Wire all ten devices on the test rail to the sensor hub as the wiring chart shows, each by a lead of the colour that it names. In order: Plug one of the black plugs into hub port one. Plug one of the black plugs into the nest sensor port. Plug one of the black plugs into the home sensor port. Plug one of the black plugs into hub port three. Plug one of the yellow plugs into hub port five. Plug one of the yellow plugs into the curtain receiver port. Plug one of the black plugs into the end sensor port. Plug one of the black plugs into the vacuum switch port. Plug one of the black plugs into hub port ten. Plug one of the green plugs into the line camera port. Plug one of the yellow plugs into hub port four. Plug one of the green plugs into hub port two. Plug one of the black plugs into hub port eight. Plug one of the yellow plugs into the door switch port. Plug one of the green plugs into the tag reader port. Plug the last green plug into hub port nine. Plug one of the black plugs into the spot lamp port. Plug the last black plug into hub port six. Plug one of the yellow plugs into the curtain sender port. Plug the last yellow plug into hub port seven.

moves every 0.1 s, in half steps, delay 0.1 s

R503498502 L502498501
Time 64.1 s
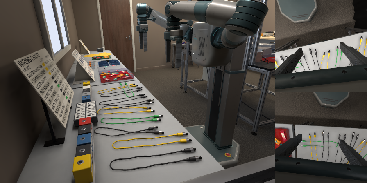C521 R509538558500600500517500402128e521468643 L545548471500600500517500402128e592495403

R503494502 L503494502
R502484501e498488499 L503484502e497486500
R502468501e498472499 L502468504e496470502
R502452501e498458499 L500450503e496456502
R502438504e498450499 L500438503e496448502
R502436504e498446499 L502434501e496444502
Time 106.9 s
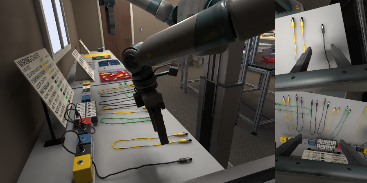C521 R466505479500600500526500403128e471435564 L519585363530595503517498402064e568487326

L583560494511504450500
L569562495510504452500
L547556498508502461500
L527544501505502471500
L513526503
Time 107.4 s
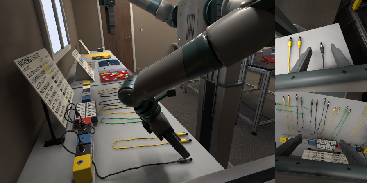C521 R466505479500600500526500403128e471435564 L533597362560580509515500401064e558496330

L506512502501502493500
hold
hold
hold
hold
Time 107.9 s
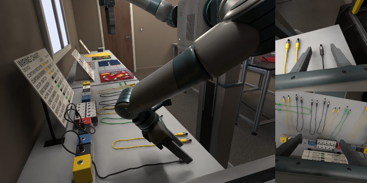C521 R466505479500600500526500403128e471435564 L534600362564577509514500401064e556498331

L500516503500500500461e488506506
L500532503e483514509
L502540504e475520513
L503536502
L502524501
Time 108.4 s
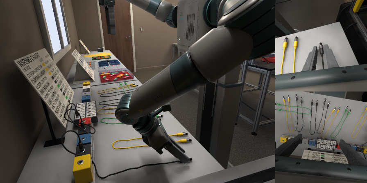C521 R466505479500600500526500403128e471435564 L534605362564576509514500401025e553500332

L502516501
hold
hold
hold
L500498503499500502475
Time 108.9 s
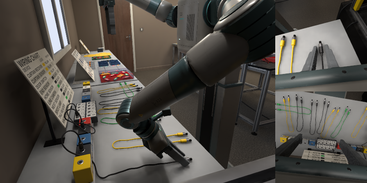C521 R466505479500600500526500403128e471435564 L534608362564576509514500401025e553501332

hold
L502498504500500500500
hold
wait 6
L491468511498500506500
L477440523496498515500
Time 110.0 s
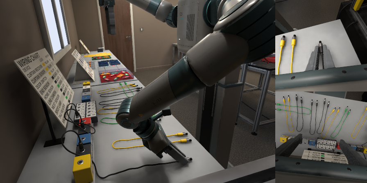C521 R466505479500600500526500403128e471435564 L534607362563577509514500401014e553501332

L451416543495498526500
L432412561494498534500
L414420575493498538500
L402430584492498539500e469460511
L394440588494498541500e457462517
